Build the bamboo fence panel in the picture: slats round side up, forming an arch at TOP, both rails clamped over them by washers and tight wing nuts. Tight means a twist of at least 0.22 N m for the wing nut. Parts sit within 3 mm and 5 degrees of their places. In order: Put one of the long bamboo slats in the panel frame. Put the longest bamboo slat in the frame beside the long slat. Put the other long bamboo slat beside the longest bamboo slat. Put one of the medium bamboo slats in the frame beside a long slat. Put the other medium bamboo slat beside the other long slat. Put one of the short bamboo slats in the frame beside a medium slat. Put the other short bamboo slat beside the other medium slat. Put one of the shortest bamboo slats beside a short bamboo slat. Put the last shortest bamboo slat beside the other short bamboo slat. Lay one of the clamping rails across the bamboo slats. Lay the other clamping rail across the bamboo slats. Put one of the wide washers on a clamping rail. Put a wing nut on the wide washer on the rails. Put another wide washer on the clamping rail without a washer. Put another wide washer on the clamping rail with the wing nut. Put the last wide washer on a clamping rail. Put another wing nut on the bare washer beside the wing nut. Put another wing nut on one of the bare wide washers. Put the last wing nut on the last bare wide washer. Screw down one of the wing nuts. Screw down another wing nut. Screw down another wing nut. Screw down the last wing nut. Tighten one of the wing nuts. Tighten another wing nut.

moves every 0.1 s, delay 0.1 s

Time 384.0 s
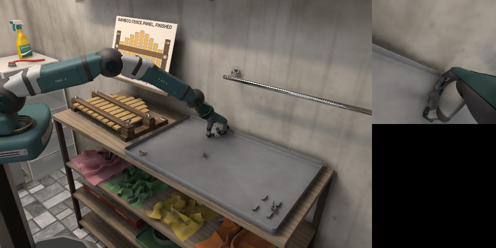C527 R533662537500600500593499536013t517528607i518567608m506544574e435567495

Ri500495500
Rt500502499i500495500
Rt500502500i500500501
R500500500t500501499i500498499
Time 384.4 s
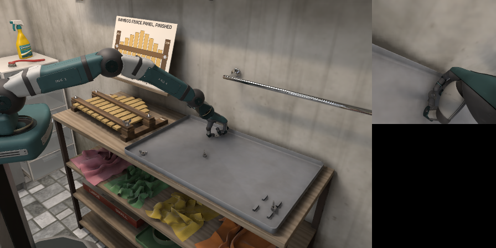C527 R533662537500600500593500536010t517528607i518563608m506544574e435567495

R500499500t500503498i500497498m500500497
R500496500i501497498
R500492500t501504498i501495498m500500497
R500488500m500500497
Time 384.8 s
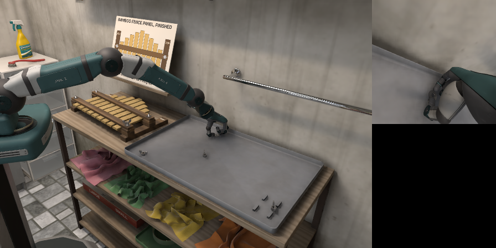C527 R533661537500600500593500536009t517529606i518563608m506544571e434567495

R500485500t500502499i500496499m500500497
R500482500t500501499m500500497
R500480500
R500487499
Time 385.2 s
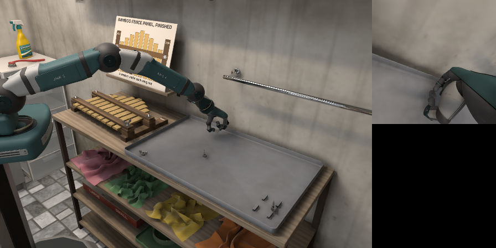C527 R533654537501600500593499536009t518529607i518563608m506544568e433563495

R500495499
hold
hold
R489493492500501500500
R475486485
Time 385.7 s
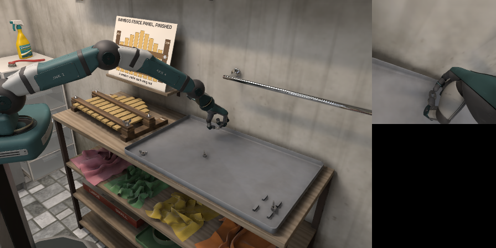C527 R533652537500600500593500536009t518529607i518563608m506544567e433561495

R458480484500500500500
R445481489500498500500
R438483498500497501500t500502499i501496498
R436485505500495501500i501495498
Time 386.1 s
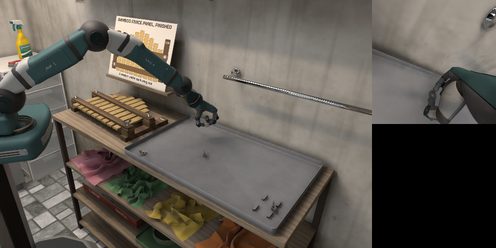C527 R518646531501600501593499536009t518529607i518563608m506544567e425542492

R436488512499494501500m500500499
R436490516499492501500t500503498
R437491520499491501500m500501498
R437492523500491501500
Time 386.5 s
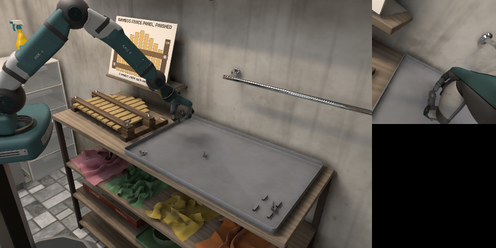C527 R495641533501600501591499542009t518529607i518563608m506544567e411525491

R438493526500490502500i501495497
R438494528500489502500
R439495530500488501500
R439496532500487501500
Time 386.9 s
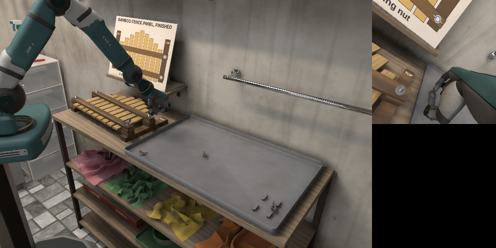C527 R470637542501600500584499554010t518529607i518563608m506545565e398517493

R439496534500486501500
R439497535500485501500
R440497536500485501500
R440497538500484501500
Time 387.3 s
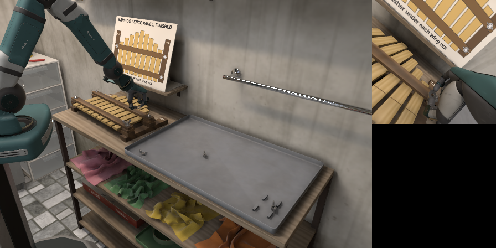C527 R443635555501600500571499570010t517529607i518563608m506545565e387512495

R441498539500484501500
R441498540500484501500
R442499541500484501500
R442499543501484501500
